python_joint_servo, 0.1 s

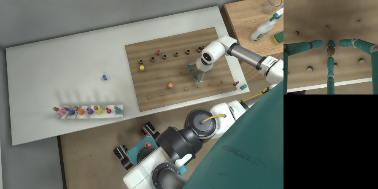R joints 81 112 -104 115 -97 66 -20, 231 -520 45, 0 0 -100, -91 -40 0, 40, tips 0 -26 200, 23 13 200, -23 13 200. Torso joints 383. Base. Camera 91 1 1212, 20 -16 -97, -62 -79 0
arm.servo_j([1.408, 1.962, -1.823, 2.008, -1.693, 1.158, -0.354])
arm.gripper.move(0.040)
arm.move_thumb(0.000, -0.026, 0.200)
arm.move_index(0.023, 0.013, 0.200)
arm.move_middle(-0.023, 0.013, 0.200)
torso.move(0.383)
base.move(0.000, 0.000, 0.000)

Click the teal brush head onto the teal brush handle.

arm.servo_j([1.427, 1.946, -1.879, 1.991, -1.715, 1.123, -0.346])
arm.move_middle(-0.024, 0.013, 0.200)
torso.move(0.384)
